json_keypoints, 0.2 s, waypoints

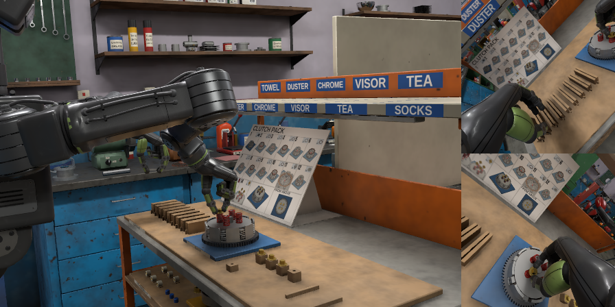R 502 -31 105, 0 0 -100, 100 -2 0, 5, tips 11 31 123, 17 58 124, 7 45 63, -10 43 56, -22 42 51. L 448 284 171, -2 -1 -100, -97 25 2, 21, tips 15 -29 125, 24 -65 126, 6 -64 125, -10 -41 66, -21 -39 59. Base. Camera -30 -1052 398, 48 87 -14, 87 -49 -5
{"right": {"points": [501.5, -31.1, 225.5, 489.1, -31.1, 105.4, 514.3, -31.5, 105.5], "thumb": [11.4, 31.5, 123.5], "index": [17.0, 58.2, 124.4], "middle": [6.8, 45.1, 62.6], "ring": [-10.2, 42.7, 56.3], "little": [-22.3, 42.2, 50.9]}, "left": {"points": [450.3, 284.8, 291.4, 428.1, 288.7, 171.8, 467.7, 278.4, 171.1], "thumb": [14.7, -28.9, 124.5], "index": [24.0, -65.1, 125.7], "middle": [6.4, -64.5, 125.3], "ring": [-9.6, -40.6, 66.0], "little": [-21.0, -39.4, 59.1]}, "base": [0.0, 0.0, 0.000]}

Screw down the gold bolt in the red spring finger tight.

{"right": {"points": [501.1, -31.4, 227.4, 488.4, -32.5, 107.4, 513.9, -31.1, 107.4], "thumb": [12.0, 31.2, 123.6], "index": [15.9, 59.2, 124.4], "middle": [6.8, 45.2, 63.4], "ring": [-10.3, 42.9, 56.3], "little": [-22.0, 42.2, 50.7]}, "left": {"points": [450.3, 284.6, 291.5, 428.1, 288.5, 171.9, 467.7, 278.2, 171.2], "thumb": [14.8, -28.7, 124.5], "index": [24.0, -64.4, 125.6], "middle": [6.4, -64.4, 124.9], "little": [-20.8, -39.3, 59.2]}}
